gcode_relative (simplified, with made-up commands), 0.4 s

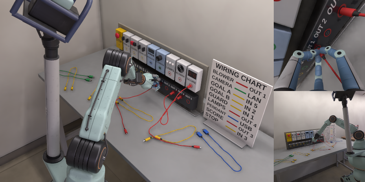R 595 402 84, 81 10 -58, -57 -6 -82, 3, tips 0 -7 142, 11 2 144, -11 2 144. Base. Camera -272 -687 1044, 45 67 -59, 83 -56 -1

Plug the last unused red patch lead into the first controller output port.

G91 G1 X3.7 Y0.0 Z-0.2 A0.0 B0.0 C0.0 S0.0
M100 (thumb) 0.0 -2.8 1.1
M100 (index) 2.3 1.8 1.5
M100 (middle) -2.9 1.7 2.0
